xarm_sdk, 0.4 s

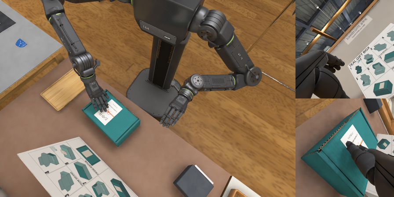R 504 -126 84, 22 -26 -94, 29 94 -19, 26, tips 47 87 62, 22 121 81, 4 130 84, -15 122 82, -34 103 72. L 468 232 200, 79 -4 -61, -60 10 -79, 81, tips 12 11 103, 18 -89 104, 3 -89 105, -10 -89 102, -23 -86 87. Base. Camera 709 240 861, -39 -16 -91, -50 87 6
right.set_servo_cartesian([504.0, -125.9, 83.9, -168.4, 16.2, 166.3])
right.set_gripper_position(274)
right.move_thumb(46.9, 87.0, 62.2)
right.move_index(22.2, 121.0, 80.6)
right.move_middle(3.7, 130.2, 84.0)
right.move_ring(-14.7, 121.5, 81.7)
right.move_little(-33.6, 103.4, 71.5)
left.set_servo_cartesian([468.4, 231.6, 200.0, -127.4, 2.9, -95.3])
left.set_gripper_position(850)
left.move_thumb(12.4, 10.8, 103.1)
left.move_index(17.5, -89.1, 104.2)
left.move_middle(2.9, -89.1, 105.5)
left.move_ring(-10.3, -89.5, 102.2)
left.move_little(-23.2, -86.0, 86.8)
base.move(0.0, 0.0, 0.0)

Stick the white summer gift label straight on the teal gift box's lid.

right.set_servo_cartesian([504.0, -125.4, 96.4, -167.8, 16.1, 166.3])
right.set_gripper_position(264)
right.move_thumb(46.0, 86.5, 63.0)
right.move_index(22.7, 120.7, 81.0)
right.move_middle(4.0, 128.3, 86.2)
right.move_ring(-14.9, 121.5, 82.2)
right.move_little(-33.2, 102.7, 71.3)
left.set_servo_cartesian([469.6, 232.1, 199.4, -127.5, 2.9, -95.3])
left.move_thumb(12.5, 10.2, 103.2)
left.move_index(17.4, -89.3, 103.7)
left.move_middle(3.0, -89.3, 105.4)
left.move_ring(-10.3, -89.7, 102.1)
left.move_little(-23.6, -87.5, 85.8)
base.move(0.0, 0.1, 0.0)
